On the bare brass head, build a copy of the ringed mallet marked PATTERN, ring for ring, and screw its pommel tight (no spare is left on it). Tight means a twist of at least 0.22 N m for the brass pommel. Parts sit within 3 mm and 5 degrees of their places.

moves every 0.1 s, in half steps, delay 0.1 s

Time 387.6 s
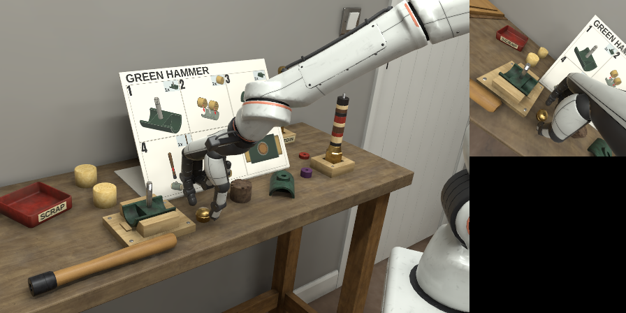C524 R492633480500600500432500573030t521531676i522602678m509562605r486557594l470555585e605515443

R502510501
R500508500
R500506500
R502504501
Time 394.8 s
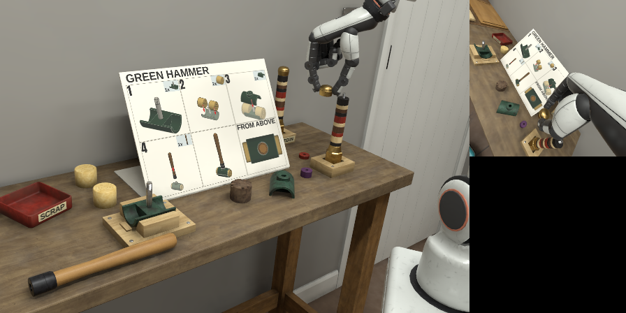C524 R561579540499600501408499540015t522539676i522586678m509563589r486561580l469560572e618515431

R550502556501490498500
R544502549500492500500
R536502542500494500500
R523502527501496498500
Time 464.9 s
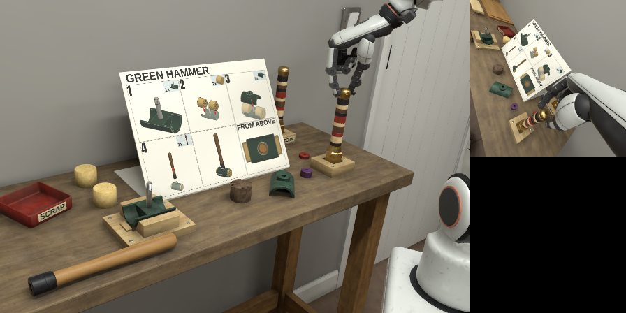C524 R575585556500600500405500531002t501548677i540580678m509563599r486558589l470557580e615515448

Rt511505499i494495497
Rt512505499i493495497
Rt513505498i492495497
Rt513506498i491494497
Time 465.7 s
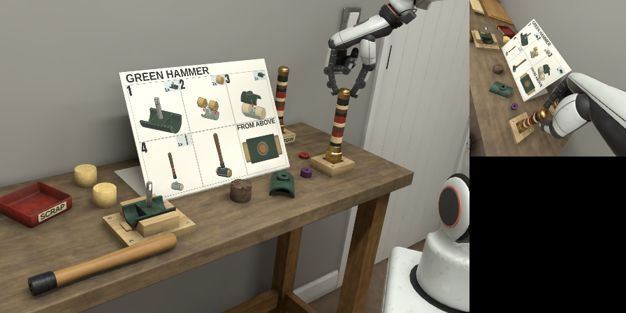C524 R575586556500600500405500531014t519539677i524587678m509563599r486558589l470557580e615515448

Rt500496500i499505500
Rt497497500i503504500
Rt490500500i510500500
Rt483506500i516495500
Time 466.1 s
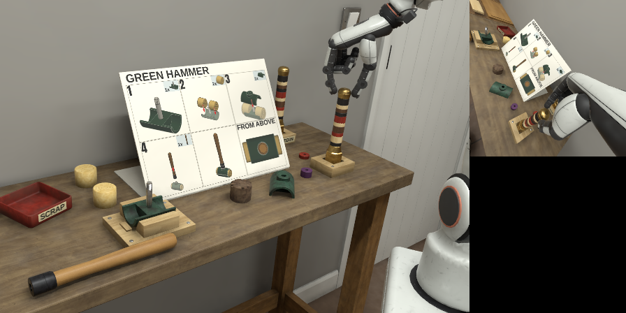C524 R575585556500600500405500531021t520536677i523592678m509563599r486558589l470557580e615515448

Rt482510500i516491500
Rt490510500i509491500
Rt500510499i501491499
Rt507510499i495490498
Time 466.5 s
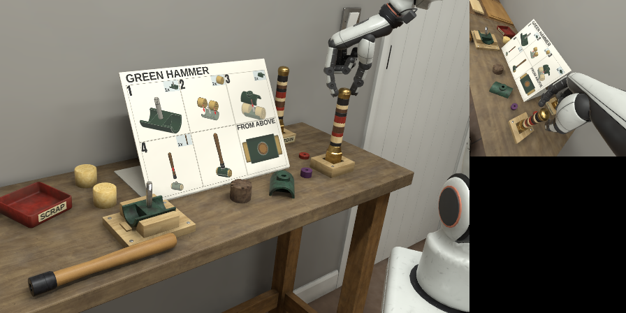C524 R575585556500600500405500531008t499544677i543584678m509563599r486558589l470557580e615515448

Rt508509499i493490497
Rt508505500i495494498
Rt509504500i495495498
Rt511504500i495496498
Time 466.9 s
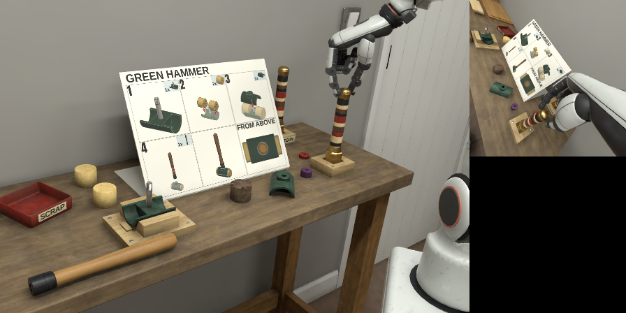C524 R575585556500600500405500531001t502549677i539579678m509563599r486558589l470557580e615515448

Rt511504499i493496497
Rt512504498i492496497
Rt514505498i492495497
Rt514507498i493494497
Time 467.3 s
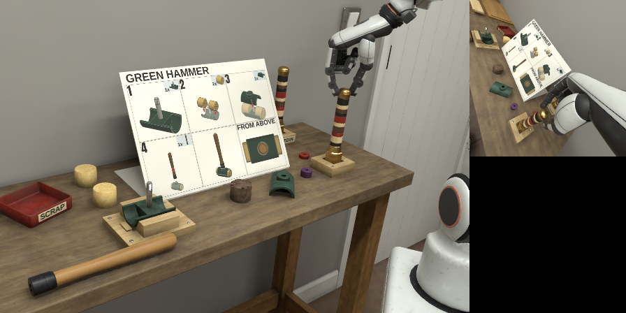C524 R575585556500600500405500531009t508543677i533584678m509563599r486558589l470557580e615515448

Rt512509498i494493498
Rt510510498i496492498
Rt504498500i497502500
Rt502495500i499505500
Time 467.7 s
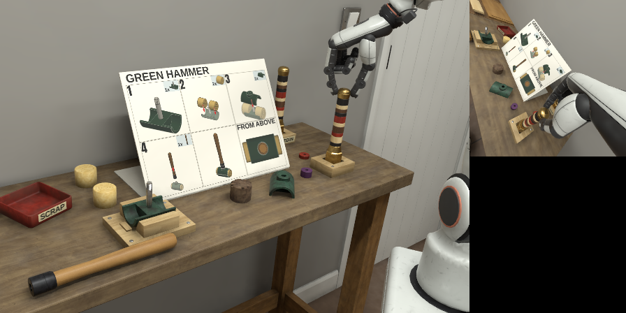C524 R575585556500600501405500531014t519540677i523588678m509563599r486558589l470557580e615515448

R499500497t500496500i501505500
Rt493499500i507502500
Rt485504500i514497500
Rt482509500i517492500
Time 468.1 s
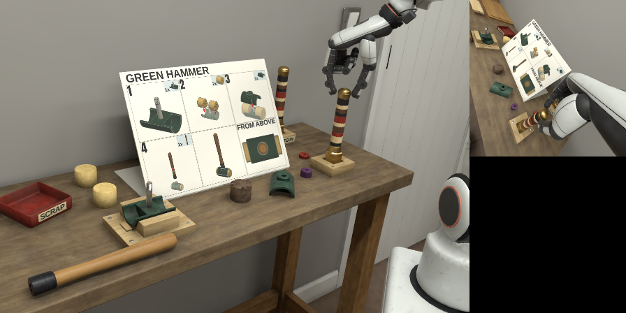C524 R575586556500600500405500531021t518535677i525593678m509563599r486558589l470557580e615515448

Rt486511499i512490499
Rt495510499i504491499
Rt504510499i497490498
Rt508509500i494490498
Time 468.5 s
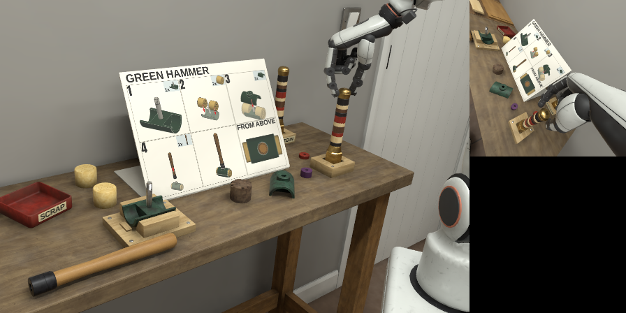C524 R575586556500600500405500531005t499547677i542582678m509563599r486558589l470557580e615515448

Rt510506500i495493498
Ri495494498
Rt510505500i494495498
Rt512504499i494496497
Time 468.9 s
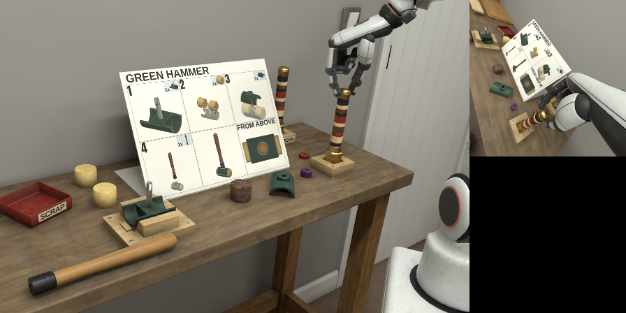C524 R575585556500600501405500531002t502548677i539580678m509563599r486558589l470557580e615515448

Rt514504498i493496497
Rt515505498i492495497
Rt515507498i491494497
Rt514508498i493493497
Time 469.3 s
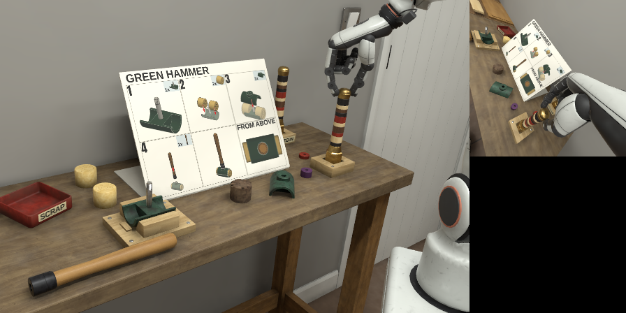C524 R575586556500600500405500531011t509542676i532585678m509563599r486558589l470557580e615515448

Rt512510498i495492498
Rt506500500i497502500
Rt504497500i498505500
Rt503496500i499506500
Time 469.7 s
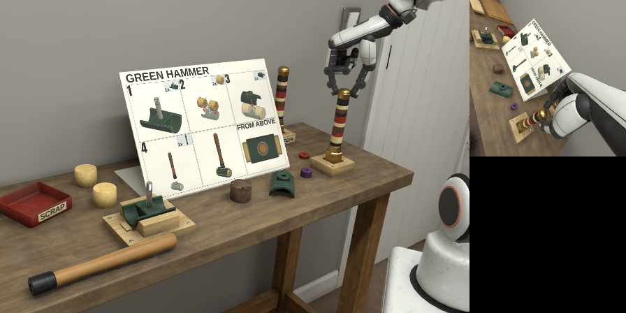C524 R575586557500600501405500530015t518539677i523588678m509563599r486558589l470557580e615515448

Rt498498500i504504500
Rt488501500i511499500
Rt482507500i517493500
Rt483510500i515490500
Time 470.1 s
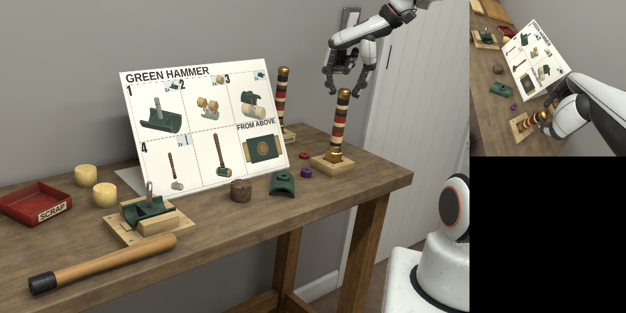C524 R575585556500600500405500531021t515536677i528592678m509563599r486558589l470557580e615515448

Rt492510500i508491500
Rt501510500i499491499
Rt508510499i495490498
Rt509510499i494491497
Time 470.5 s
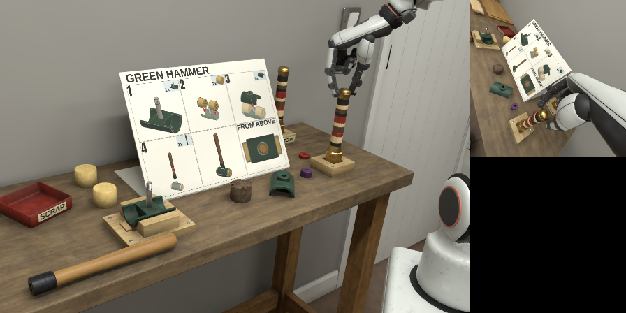C524 R575586556500600500405500531003t500547677i542580678m509563599r486558589l470557580e615515448

Rt509506500i495493498
Rt510505500i494494498
Rt512504499i494495497
Rt513504499i493495497
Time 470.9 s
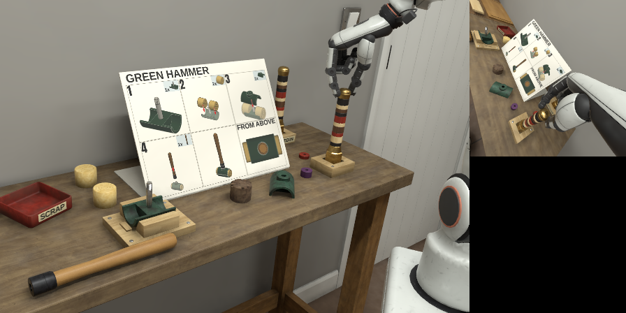C524 R575585556500600501405500531003t502547677i539581678m509563599r486558589l470557580e615515448

Rt514504498i492496497
Rt515505498i491495497
Rt515506498i492494497
Rt514508498i494493497
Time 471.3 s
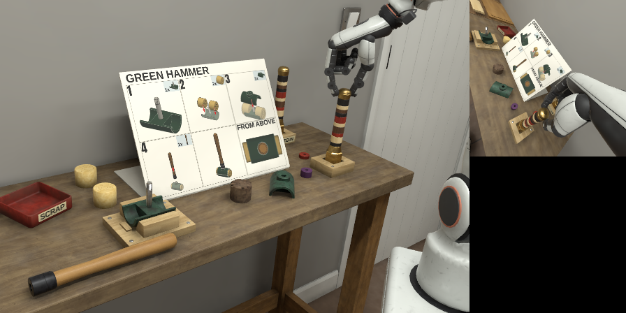C524 R575586556500600500405500530010t509542676i530585678m509563599r486558589l470557580e615515448

Ri497493498
Rt509496501i498505501
Rt507494501i499507501
Rt503495500i501506500
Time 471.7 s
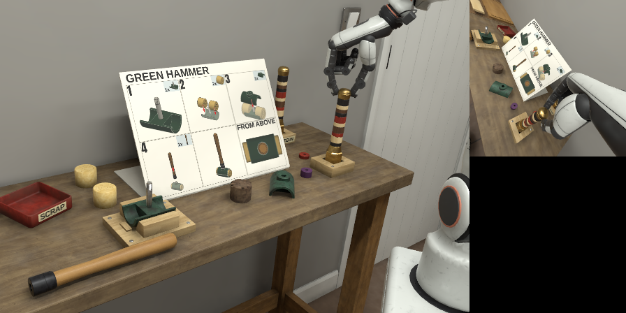C524 R575586557500600501405500530014t515540676i523587678m509563599r486558589l470557580e615515449

Rt492499500i508502500
Rt484505500i515496500
Rt482509500i517491500
Rt488510500i511490500
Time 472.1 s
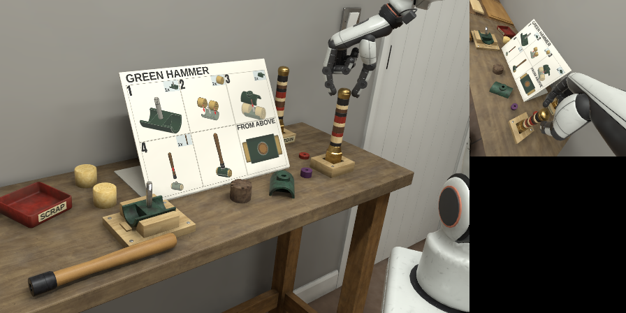C524 R575586556500600501405500531019t510537677i532591678m509563599r486558589l470557580e615515448

Rt498510500i503491499
Rt506510500i496490498
Rt509510499i494490497
Rt509505500i495494498
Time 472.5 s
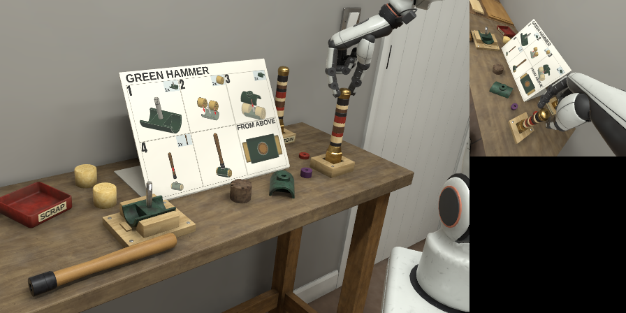C524 R575586556500600500405500531001t501548677i541579678m509563599r486558589l470557580e615515448

hold
Ri496495498
Rt509505500i495495498
Rt510504500i495496498
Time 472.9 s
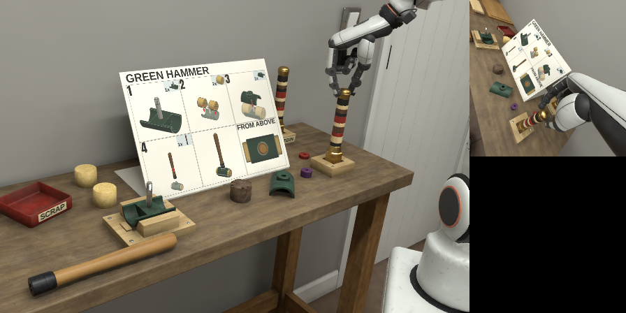C524 R575586556500600500405500531002t502548677i539579678m509563599r486558589l470557580e615515448

Rt511504499i495496497
Rt512504499
Ri496495498
Ri496495498
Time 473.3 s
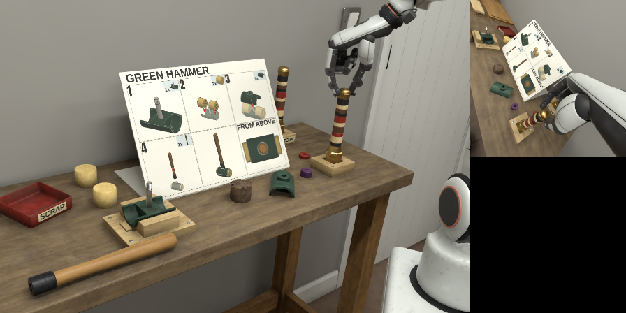C524 R575586556500600500405500530005t504546676i535582677m509563599r486558589l470557580e615515448

Rt504497501i499503501
R500498500500502500500t502495500i501506500
Rt501495501i502505500
Rt498498500i504502500
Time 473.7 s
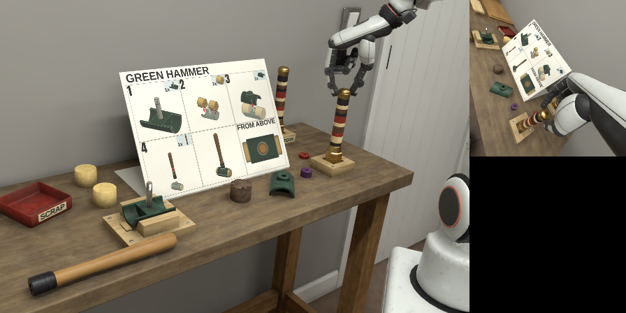C524 R575585556500600500405500531011t506542676i534586678m509563599r486558589l470557580e615515448

Rt495502500i506498500
Rt494505500i507495500
Rt494506500i505494500
Rt499506500i501494499
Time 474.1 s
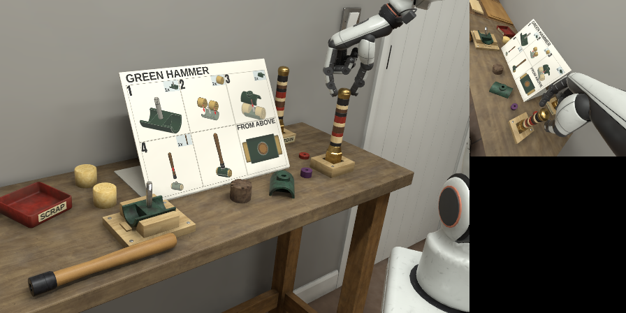C524 R575585556500600500405500531011t501542676i541586678m509563599r486558589l470557580e615515448

Rt504508500i496492499
Rt509510500i494490498
Rt510506500i495493498
hold
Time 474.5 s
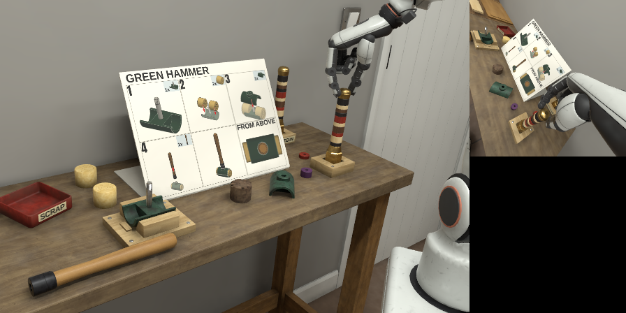C524 R575585556500600500405500531001t501549677i540579678m509563599r486558589l470557580e615515448

hold
Ri496495498
Rt509505500
Ri496495498
Rt509504500i496495498
Rt510504500
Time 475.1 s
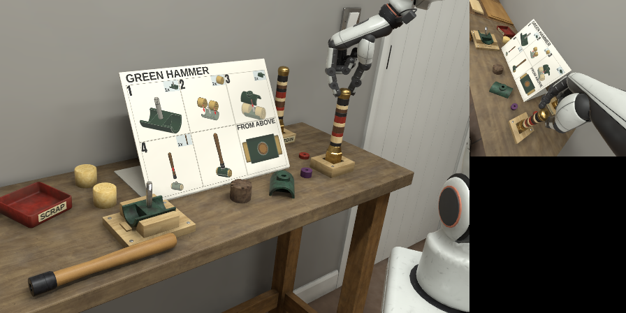C524 R575586556500600500405500531002t502548676i538580678m509563599r486558589l470557580e615515448

hold
Rt502498500i500502500
Rt500496501i502504500
Rt499495501i503505500
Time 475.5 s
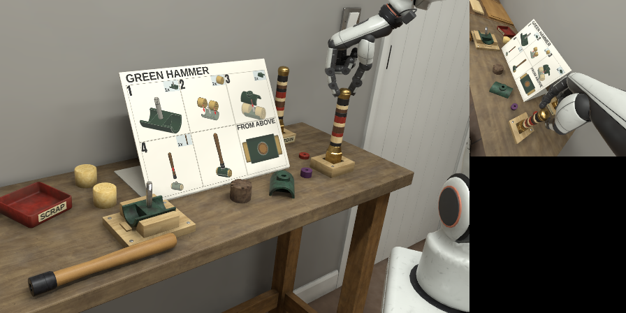C524 R575586556500600500405500531005t502547676i537582678m509563599r486558589l470557580e615515448

Ri503502500
Rt497500500i503500500
Rt497502500i503498500
Rt497503500i503497500
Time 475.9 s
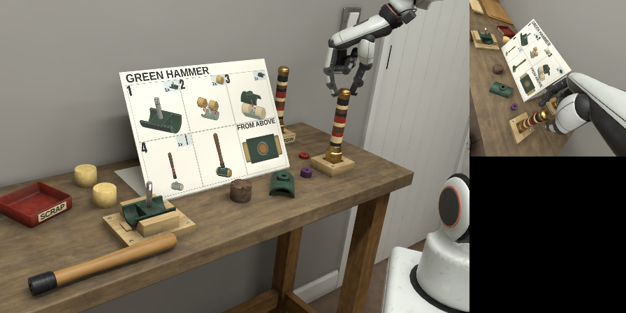C524 R575586556500600500405500531010t500543677i541585678m509563599r486558589l470557580e615515448

Rt500504500i501497500
Rt503506500i497494499
Rt508509499i494491498
Rt509509499i494491498
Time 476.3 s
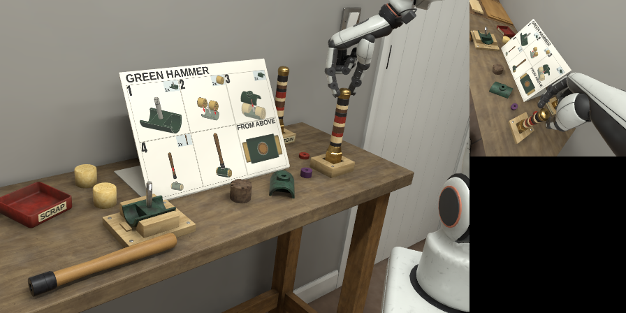C524 R575586556500600500405500531002t500548677i541579677m509563599r486558589l470557580e615515448

Rt509505500i496494498
Ri496494498
hold
hold
Ri497494498
Rt509505500
Ri497495498
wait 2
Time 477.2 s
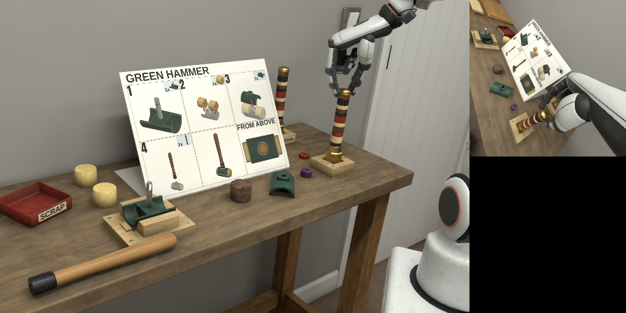C524 R575586556500600500405500531002t502548676i539579678m509563599r486558589l470557580e615515448

Rt506506500
Rt501500500i501500499
Rt498496500i504504500
Rt499495500i502505500
Rt505492500i496508500
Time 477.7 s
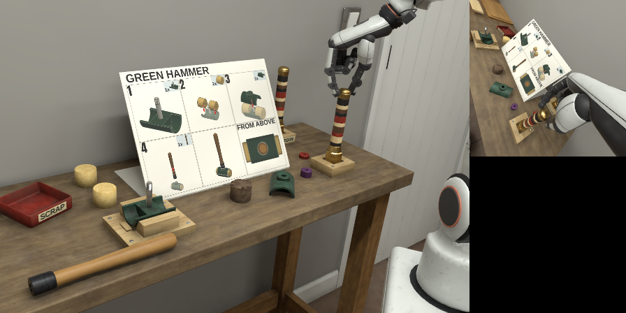C524 R575586556500600500405500531005t501546676i541582678m509563599r486558589l470557580e615515448

Rt512491500i488509500
Rt517492500i484507500
Rt499501500i501499500
Rt501502500i499501500m500499503r500500501l500500501
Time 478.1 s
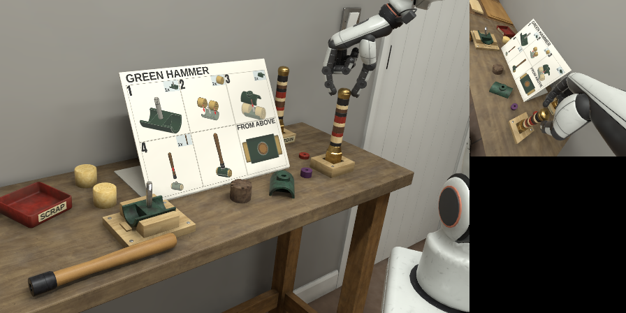C524 R575586556500600500405500531020t515536677i527592678m509563599r486558589l470557580e615515448

Rt507500500i494504500m500499506r500500503l500500502
Rt508499500l500500502
Rt507503500i494501500r500499503l501498504
Rt503502500i498498500r500499502
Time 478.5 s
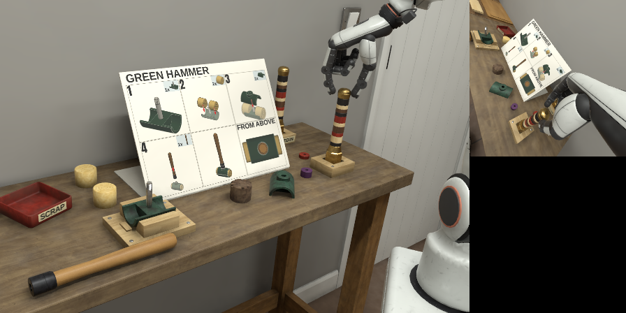C524 R575586556500600500405500531020t519537677i523595678m509562605r486558592l469557582e615515448

Ri499497500
Ri499496500
Ri500496500
Ri500496500
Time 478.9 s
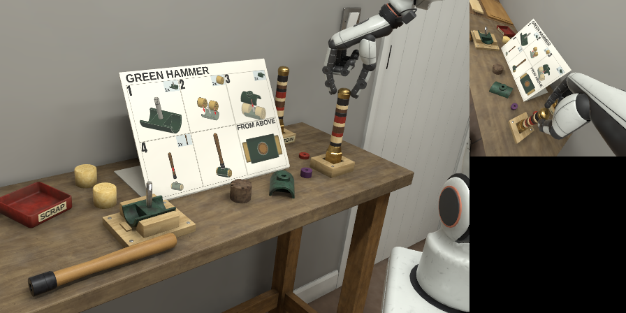C524 R575586556500600500405500531018t521538677i521592678m509562605r486557594l470555585e615515448

Ri500495500
Ri500495500
Rt501503500i500499500
Rt501508498i501495498m500500499r500500499l500500499
Rt502513497i502491497m500499495r500500496l500500496
Rt502515496i502489496l501500496
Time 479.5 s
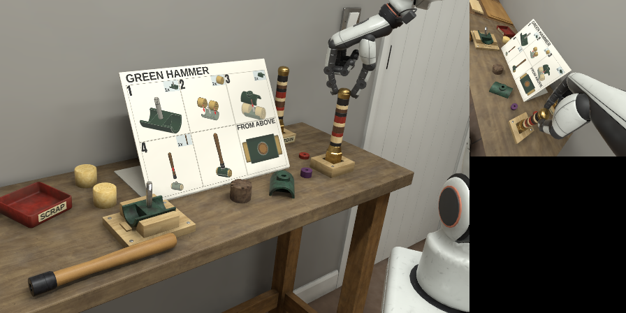C524 R575585556500600500405500531015t521538677i522588678m509562605r486557593l470555584e615515448

Rm500500495r500500496l501501496
Ri501489497m500500495r500500496l501501496
Rr500500496
Ri501488497m500500496r500501496l500501497
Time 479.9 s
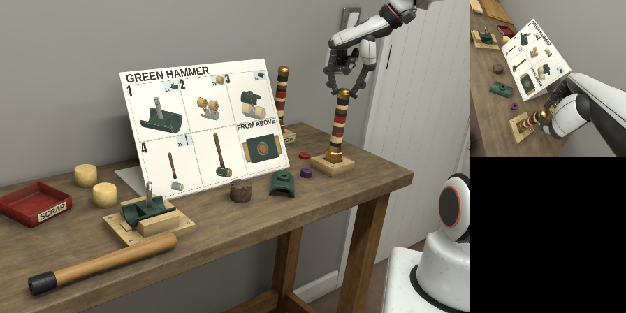C524 R575586556500600500405500531013t521540676i522588678m509562598r486557588l471556579e615515448

Rt502513497m500500496r500501496l500501497
hold
Rm500501496r499501497l500501497
hold
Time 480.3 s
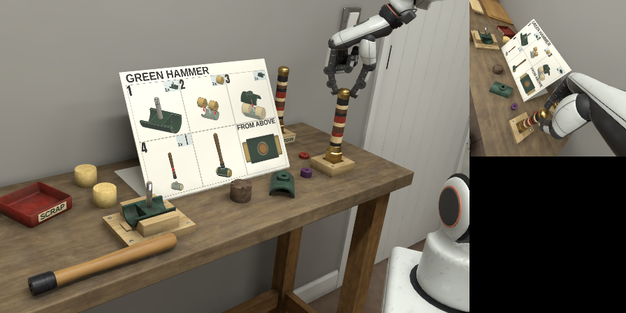C524 R575586556500600500405500531014t521540676i522588678m510562593r487557583l470557575e615515448

Rm500501497r499502498l500501498
hold
hold
Rm500501499r500502499l500501500
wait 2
Rt501509498i501491498m500499502r500499501l500499501
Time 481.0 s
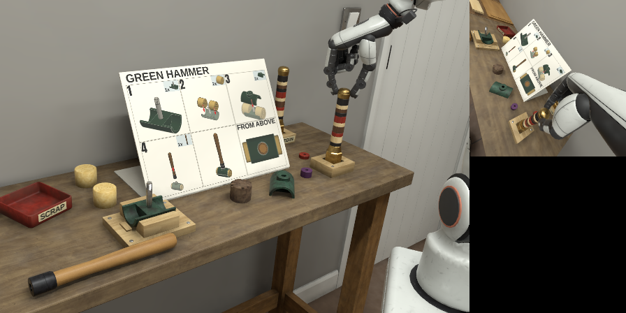C524 R575586556500600500405500531015t521540676i522588678m510564589r486561580l469560572e615515448

Rt500497500i500503500m500499503r500499503l501499502
Rt499495500i502505500m500499504r500499504l501499503
Rt493497500i507503500m500500504l501499503
Rt486503500i514498500m500500503r500499503
Rt482509500i517492500m500500503l500500502
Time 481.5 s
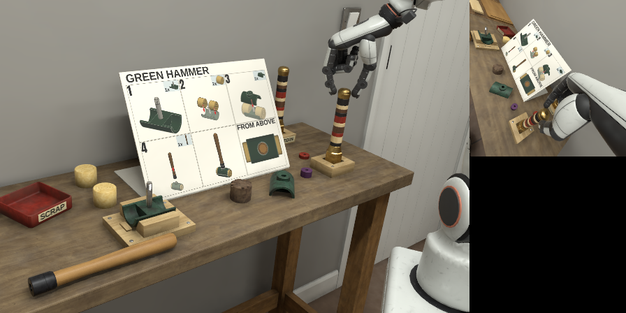C524 R575585556500600500405500531020t516536676i527591678m510563594r486559584l469558576e615515448

Rt486511500i512490500r500499502
Rt496510500i504490499m500500502r500500502
Rt506511499i496489497l501500501
Rt511512499i493487496m500500501
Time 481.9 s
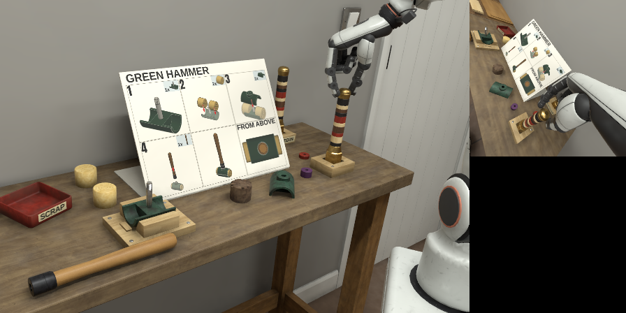C524 R575585556500600500405500531002t500548677i542579678m510563596r486558587l469558578e615515448

Rt512508500i494491497m500500501r500500501l501500501
Rt512507500i494491497
Rt513507499i493492497
Rt514506498i492492496m500500501
Rt516507498i492493496r500500501
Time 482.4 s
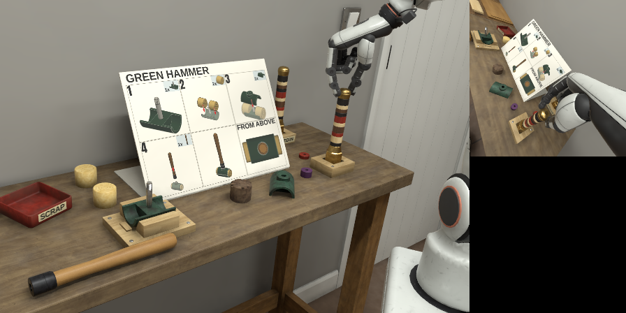C524 R575585556500600500405500531002t503548676i538579678m510563597r486559588l470558579e615515448

Rt518507498i492493496l500499501
Rt519508498i492492496
Rt518511498i493490496
Rt516512497i495489496
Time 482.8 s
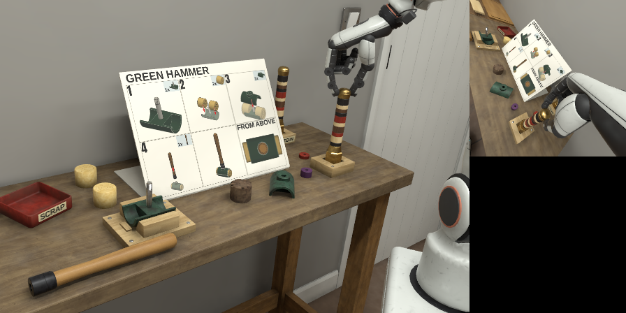C524 R575586556500600500405500530010t508542676i529585678m510563598r486558589l470557580e615515448

Rt511498501i496502500
Rt510496500i498505500
Rt507496500i500505500
Rt498498500i504503500
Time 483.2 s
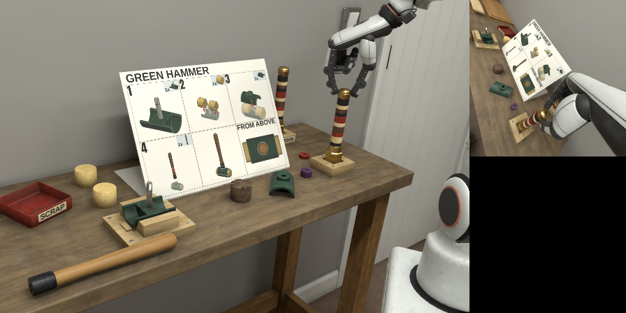C524 R575585557500600500405500530017t518538677i522589678m510563598r486558589l470557580e615515448

Rt488502500i511499500
Rt482507500i516494500
Rt484510500i516491500
Rt493510500i508491499
